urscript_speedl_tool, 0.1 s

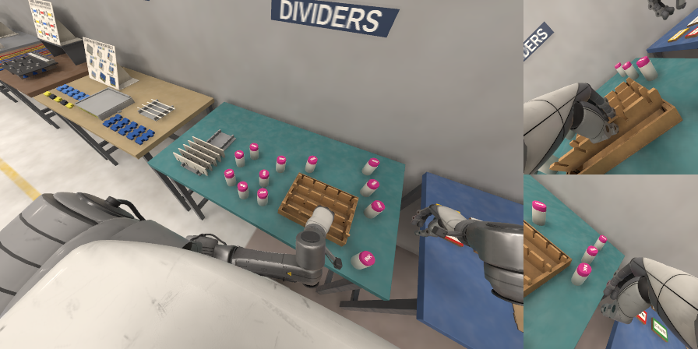R 513 564 200, 0 100 0, 41 0 91, 16, tips 16 35 134, 26 67 135, 7 67 135, -11 44 71. L 226 652 253, 14 95 28, -52 31 -80, 1, tips 18 -45 134, 26 -63 136, 6 -62 135, -11 -43 71. Base. Camera 735, 0 80 59, 100 0 0

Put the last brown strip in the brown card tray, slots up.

speedl(in_tool([0.000, 0.000, 0.000, 0.00, 0.00, 0.00]), a=5) # right
rq_move(215) # right
set_thumb([0.000, 0.000, 0.000]) # right
set_index([0.000, 0.000, 0.000]) # right
set_middle([0.000, 0.000, 0.000]) # right
set_ring([0.000, 0.000, 0.000]) # right
speedl(in_tool([-0.003, -0.033, 0.044, -0.65, 0.03, 0.03]), a=5) # left
rq_move(255) # left
set_thumb([0.000, 0.000, 0.000]) # left
set_index([0.000, 0.000, 0.000]) # left
set_middle([0.000, 0.000, 0.000]) # left
set_ring([0.000, 0.000, 0.000]) # left
set_base([0.000, 0.000, 0.00])
